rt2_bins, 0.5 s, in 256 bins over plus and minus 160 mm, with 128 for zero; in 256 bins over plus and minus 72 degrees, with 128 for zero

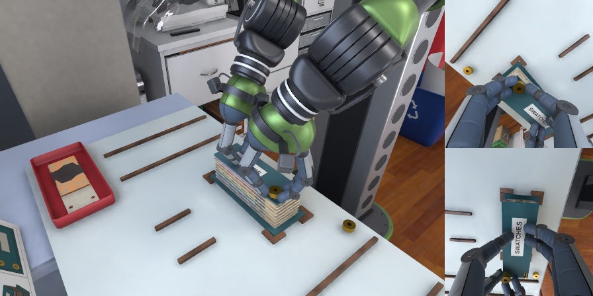R 462 117 94, 0 0 -100, -98 -18 0, 15, tips 0 -17 144, 12 16 146, -12 16 146. L 481 222 97, -1 0 -100, 70 -71 -1, 15, tips 0 18 144, 12 -11 145, -12 -18 146. Base. Camera 748 465 446, -46 -66 -60, -81 59 -3

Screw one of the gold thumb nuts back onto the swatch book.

0 128 128 128 128 128 128 219 128 128 128 128 128 128 128 128 128 129 128 128 128 127 164 235 128 127 127 128 129 128 128 128 128 128 128 128
